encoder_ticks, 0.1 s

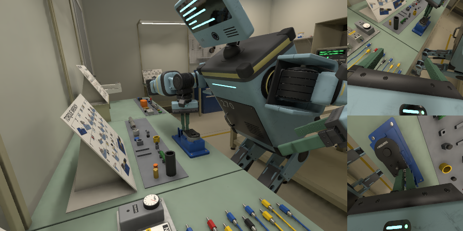R joints 115 22 -81 128 -91 100 32, 341 -49 84, 0 -1 -100, 96 -28 0, 6. L joints 135 127 -88 128 140 -78 -64, 274 405 195, 34 -75 -57, -91 -41 0, 110. Torso joints 330. Base. Camera 631 651 368, -31 -91 -28, -94 34 -6
3360,2294,1128,3506,1014,3183,2412,6,3581,3491,1043,3503,3644,1158,1320,110,330,0,0,2048

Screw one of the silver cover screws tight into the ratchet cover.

3388,2295,1091,3509,1019,3148,2611,0,3579,3491,1035,3503,3640,1162,1315,110,333,0,0,2048
